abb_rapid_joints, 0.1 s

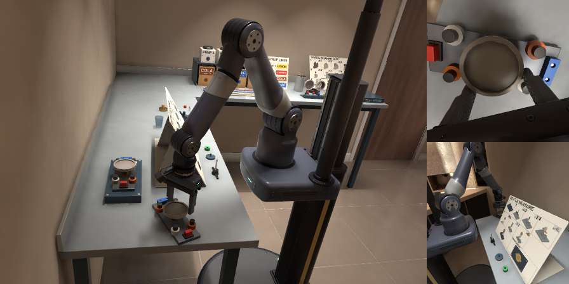R joints -25 47 99 -1 34 -23, 430 172 51, 0 -1 -100, 74 -67 0, 71. Torso joints 593. Base. Camera 554 989 676, -22 -88 -43, -98 19 11
MoveAbsJ [-25.0,46.8,99.2,-0.5,34.1,-22.6], vmax, fine, tool0;
g_MoveTo 71.2;
Set_torso [593.4];
Set_base [0.0,0.0,0.0];

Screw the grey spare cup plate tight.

MoveAbsJ [-25.3,46.7,99.1,-1.3,34.1,-8.2], vmax, fine, tool0;
g_MoveTo 65.9;
Set_base [0.1,-0.1,0.0];
